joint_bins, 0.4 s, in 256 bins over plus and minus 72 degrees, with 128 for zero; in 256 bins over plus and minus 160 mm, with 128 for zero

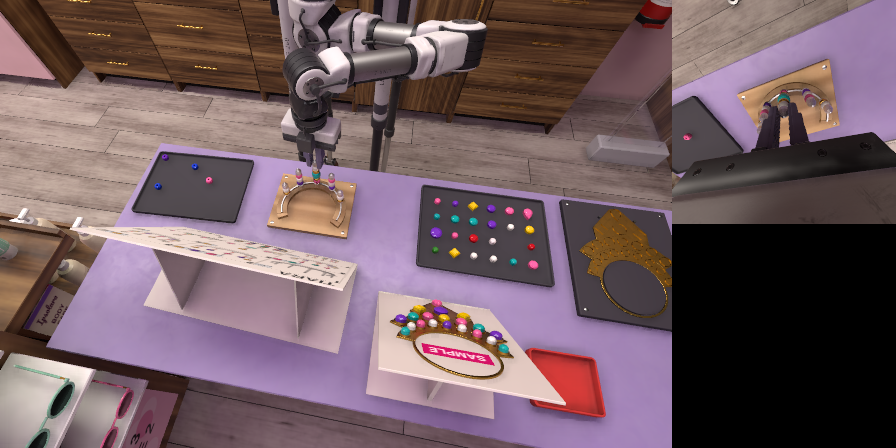R joints -86 99 71 128 71 99 132, 574 122 107, 0 0 -100, -5 100 0, 13. Torso joints 595. Base. Camera 1027 354 714, -46 -19 -87, -35 93 -1

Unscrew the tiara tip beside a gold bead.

124 140 133 128 123 117 51 0 128 128 128 128
